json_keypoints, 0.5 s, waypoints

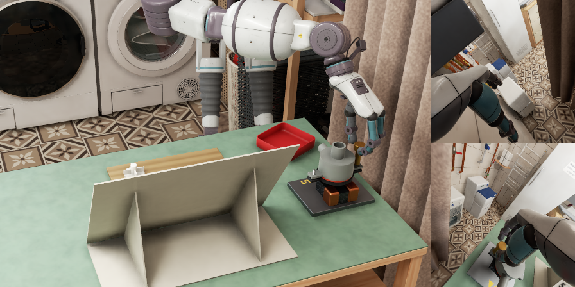R 851 156 144, -1 1 -100, 90 43 0, 26, tips 23 34 153, 35 80 154, 8 81 155. L 572 775 199, 0 0 -100, -100 0 0, 119, tips 21 13 152, 30 -130 154, 6 -130 154. Camera 2231 -367 1035, -84 11 -53, 12 99 2
{"right": {"points": [851.9, 155.0, 264.1, 830.2, 145.8, 144.2, 871.8, 165.6, 144.0], "thumb": [23.0, 34.5, 153.1], "index": [34.7, 80.4, 154.4], "middle": [8.2, 81.4, 154.6]}, "left": {"points": [572.2, 775.2, 319.4, 502.7, 775.2, 199.4, 641.7, 775.2, 199.4], "thumb": [21.4, 13.5, 151.9], "index": [30.0, -129.6, 153.6], "middle": [5.8, -130.1, 154.5]}}

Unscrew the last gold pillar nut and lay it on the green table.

{"right": {"points": [850.1, 157.0, 260.2, 838.1, 153.6, 140.2, 862.2, 160.9, 140.2], "thumb": [21.8, 44.8, 151.5], "index": [32.7, 75.3, 153.4], "middle": [9.2, 75.2, 152.9]}, "left": {"points": [572.2, 775.7, 319.0, 502.6, 775.7, 199.0, 641.6, 775.7, 199.0]}}
